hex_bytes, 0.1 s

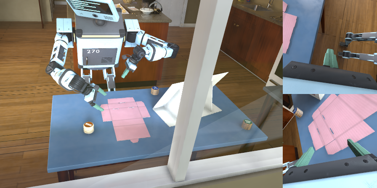R -169 830 1209, 66 72 24, -2 34 -94, 110. L -65 806 1513, -48 87 -13, -25 0 97, 0. Base. Camera 882, 4 53 85, 100 -8 0

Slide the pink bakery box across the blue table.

8787EF8727D473E75B000800800800800800800FFF800800800
